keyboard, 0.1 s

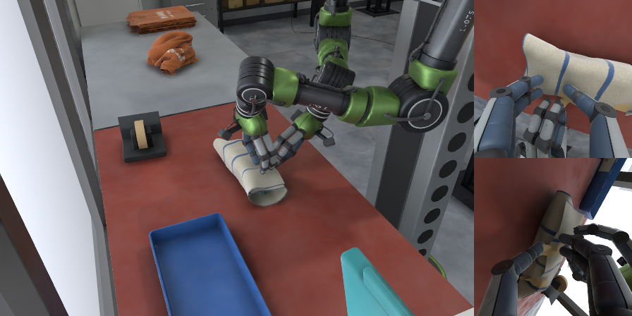R 80 570 804, -68 60 -42, -27 -74 -62, 20, tips 0 -20 145, 12 17 146, -12 17 147. L 38 555 772, 21 97 -10, -47 18 86, 30, tips 0 24 145, 12 -23 147, -12 -23 147. Base. Camera 635, -2 57 82, 100 4 0

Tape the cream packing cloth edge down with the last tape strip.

R> z2 thumb 0 1 1 L> z4
